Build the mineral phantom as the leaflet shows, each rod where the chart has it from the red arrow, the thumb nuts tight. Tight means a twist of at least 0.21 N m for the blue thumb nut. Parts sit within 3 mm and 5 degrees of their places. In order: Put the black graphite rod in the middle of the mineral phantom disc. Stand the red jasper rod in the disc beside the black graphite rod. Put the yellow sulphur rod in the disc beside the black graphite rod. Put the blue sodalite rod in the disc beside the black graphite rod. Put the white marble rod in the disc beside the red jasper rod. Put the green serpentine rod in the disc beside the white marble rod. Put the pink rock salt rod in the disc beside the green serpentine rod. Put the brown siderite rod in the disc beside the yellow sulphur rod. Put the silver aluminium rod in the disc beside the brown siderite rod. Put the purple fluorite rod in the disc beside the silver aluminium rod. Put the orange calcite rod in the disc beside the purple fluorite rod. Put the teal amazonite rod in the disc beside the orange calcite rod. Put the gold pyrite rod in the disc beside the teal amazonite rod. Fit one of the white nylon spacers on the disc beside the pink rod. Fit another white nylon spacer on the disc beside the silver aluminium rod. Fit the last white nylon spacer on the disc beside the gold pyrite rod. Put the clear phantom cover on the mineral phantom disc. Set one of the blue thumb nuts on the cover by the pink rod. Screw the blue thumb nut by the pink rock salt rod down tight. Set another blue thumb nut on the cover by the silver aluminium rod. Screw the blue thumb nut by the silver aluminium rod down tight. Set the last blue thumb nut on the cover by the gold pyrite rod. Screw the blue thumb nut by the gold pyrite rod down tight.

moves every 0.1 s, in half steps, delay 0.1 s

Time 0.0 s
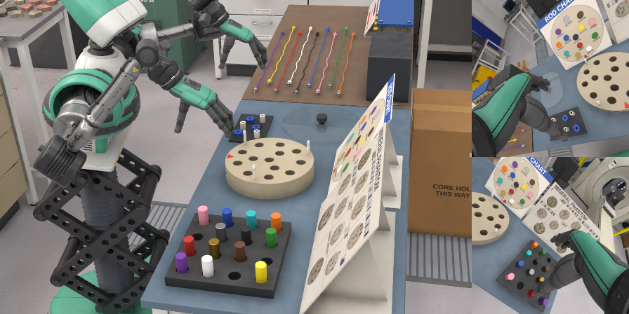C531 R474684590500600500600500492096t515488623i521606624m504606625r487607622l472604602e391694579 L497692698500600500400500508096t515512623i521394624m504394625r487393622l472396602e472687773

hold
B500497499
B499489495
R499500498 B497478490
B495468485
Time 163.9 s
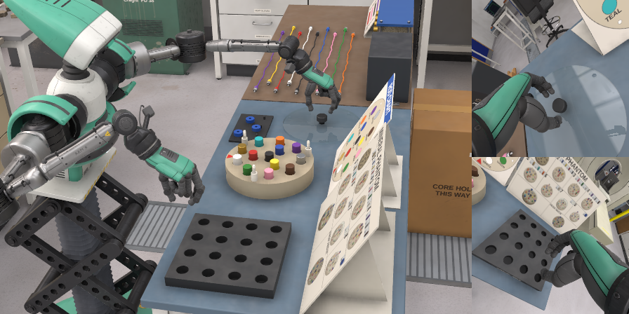C531 R460713564500600500598500480031t515524624i523570625m506570625r490540566l478539559e361695542 L558744726500600500403500524048t515485624i523422625m506421626r490460566l479461560e457702764

L501524496i500501500m500502500
L500530498t500496500i500502500m500503500
L500530500t500491500i500508500m500508500
L498522500t500488500i500512500m500512500
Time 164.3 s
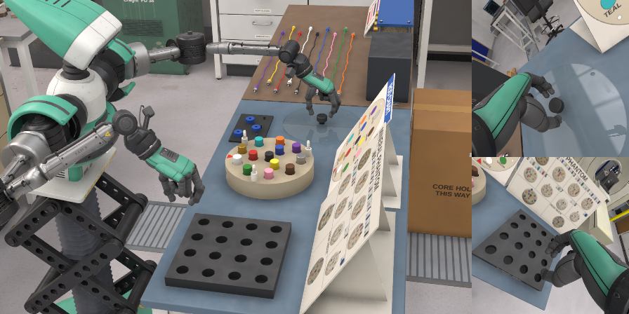C531 R460713564500600500598500480031t515524624i523570625m506570625r490540566l478539559e361695542 L558749725500600500403500524045t515483624i523423625m506423626r490460566l479461560e457704763

Lt500497499i500502500m500503499
L498504500t501488497i499505499m500506498r500500498l500500498
Lt502480494i499508498m499509496r500500497l500500497
Lt503474491i499513496m499513495
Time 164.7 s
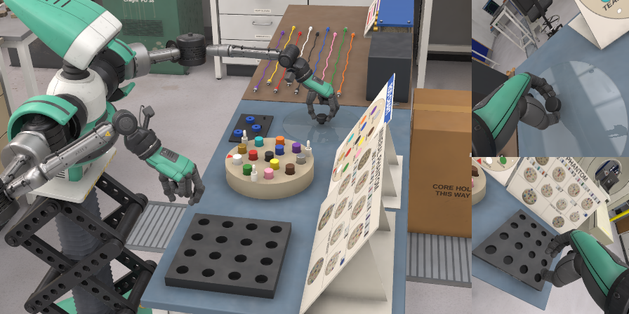C531 R460713564500600500598500480031t515524624i523570625m506570625r490540566l478539559e361695542 L558751725500600500403500524030t515475624i523430625m506430625r490460566l479461559e457705763

Lm499513495r500500497l501500497
L500492500t503474491i498514496m500515495r500500497
L502478500i498513497l501499498
L494452501r500500497l500500498
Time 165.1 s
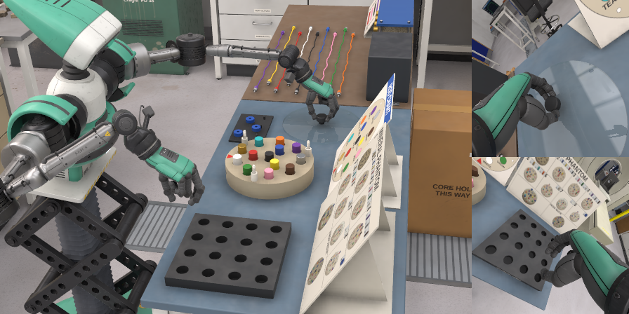C531 R460713564500600500598500480031t515524624i523570625m506570625r490540566l478539559e361695542 L558752725500600500403500524026t515472623i524431625m506431625r490460562l479461556e457705763

L481420505t502475491i499512497m499513495l500500498
L465396508t501477492i499511497m499512496r500499497l500500498
L453388511t501478493i499510497m500511496l500499498e477462532
L446396498t501480494e474464531
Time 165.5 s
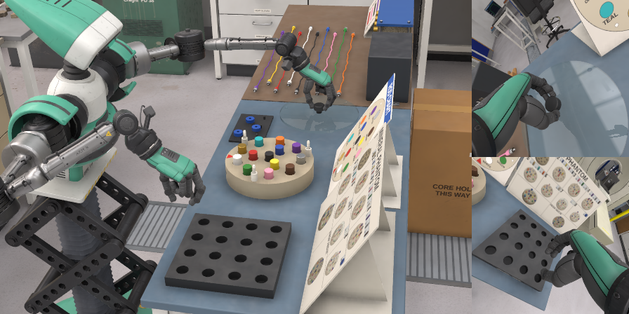C531 R460713564500600500598500480031t515524624i523570625m506570625r490540566l478539559e361695542 L555739726500600500403500524026t516473624i524432625m506431625r490460559l479461553e455701766

L441408477t500481494r499499499l500499499
L440432446500506502500i499509498m500510497l500499499
L445460423500516502500t500482495r499499499
L449482405500522500500i498508498r500499499l500499499
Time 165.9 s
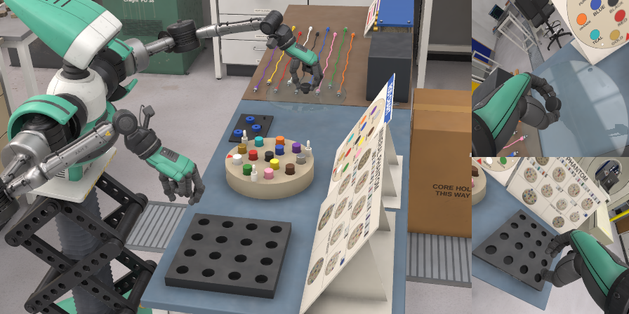C531 R460713564500600500598500480031t515524624i523570625m506570625r490540566l478539559e361695542 L544722722500600500403500525027t515473624i524432625m506431625r490459557l478459552e451696771

L451492396500522500500
L451494394500520500500e518496479
L451496394499520502500e521492475
L451498394498520500500t501483495i499508498m500509496r500499499e524494470
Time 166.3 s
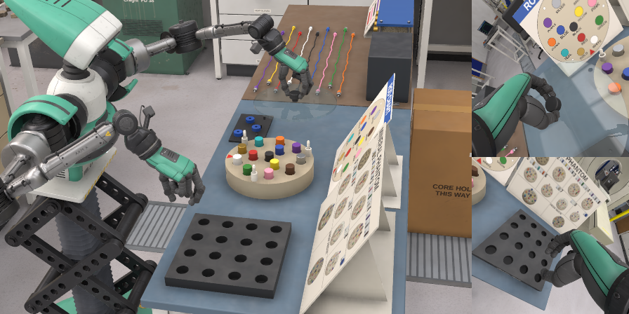C531 R460713564500600500598500480031t515524624i523570625m506570625r490540566l478539559e361695542 L534720703500600501408500538027t515473624i523432625m506431625r490458556l478458551e453696769

L451500394500518500500e525496465
L453498396500518500500e526496461
L451494396498518500500e528494454
L451494396498518500500t501482495m499510497e528496452
